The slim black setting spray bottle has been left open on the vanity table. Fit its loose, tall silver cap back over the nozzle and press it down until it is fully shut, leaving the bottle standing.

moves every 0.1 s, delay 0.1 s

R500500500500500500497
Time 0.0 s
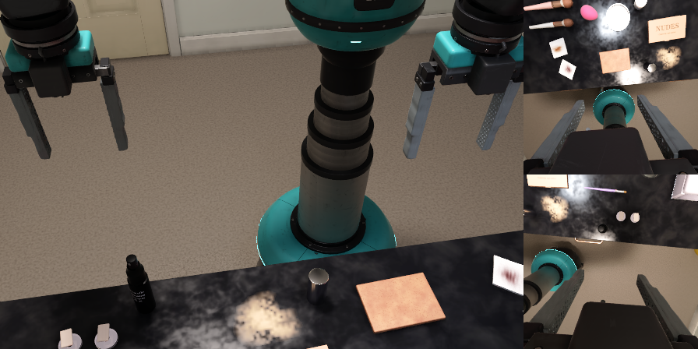C545 R447607367500600500401500486080e430575426 L554604362500600501401500486080e608573393

R506502499
R516504498500500500494
R529508496
R541511494500500500496e509510480
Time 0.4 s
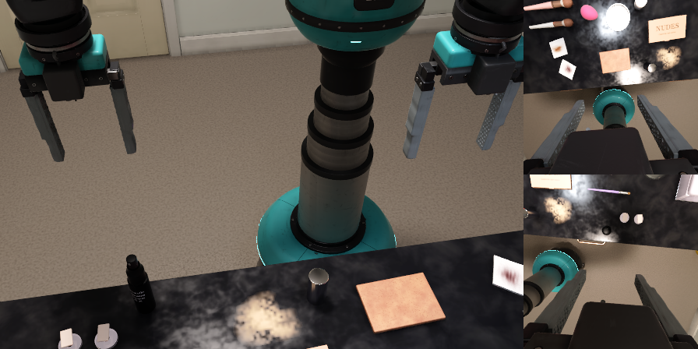C545 R454609366500600500401500486074e431578423 L554604362500600500401500486080e608573393

R549514492e512509476
R551516491500500500497e514506474
R550518492e514503476
R549520492500500499497e516500475
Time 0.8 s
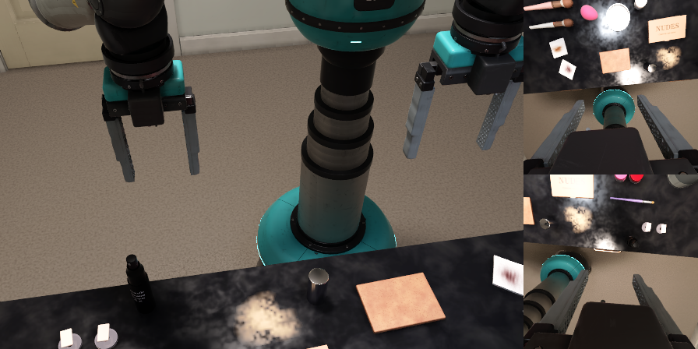C545 R472615363499600500401499486067e435580415 L554604362500600500401500486080e608573393

R548522492e518503475
R548523492500500499497
R548525492
R547528492500500500497
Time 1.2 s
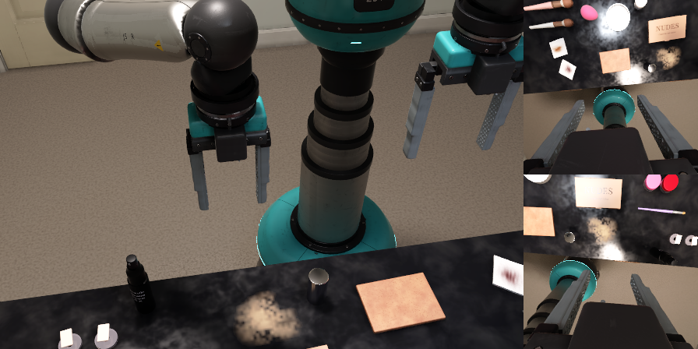C545 R496626359500600501401500486061e446584400 L554604362500600500401500486080e607573393

R545530492
R542533494
R536535495
R528536497
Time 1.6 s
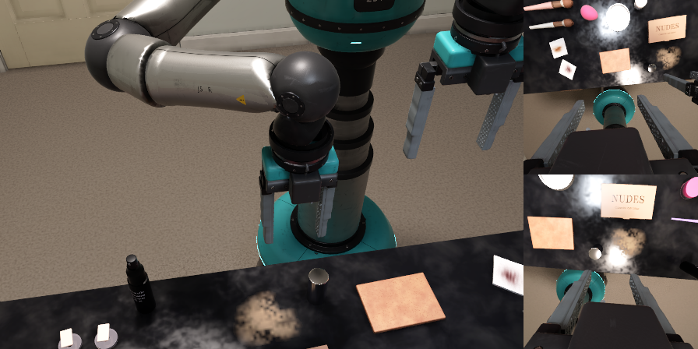C545 R514640356499600501401499486058e459593392 L554604362500600500401500486080e607573393

R518530498499500499500
R509522499
R503513499
hold
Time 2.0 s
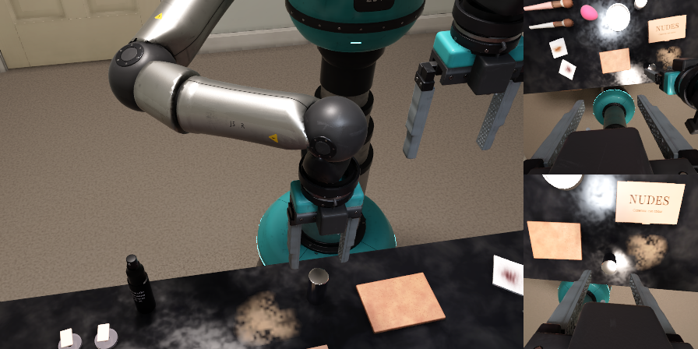C545 R520651355500600500401500486058e463597391 L554604362500600500401500486080e607573393

R500501500
hold
hold
R500505500
R501512499
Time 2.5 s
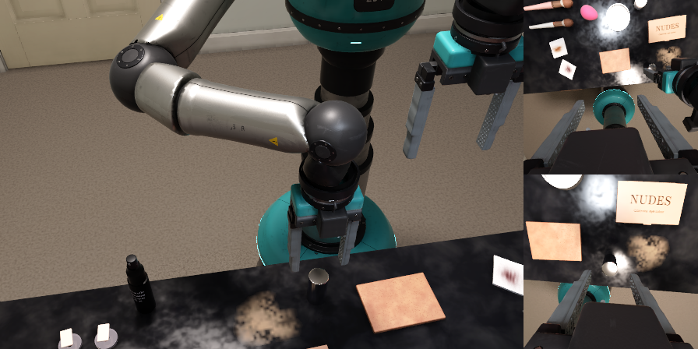C545 R520651355500600500401500486058e463598392 L554604362500600500401500486080e607573393

R501520499
R501526499
R501527499
R501524499
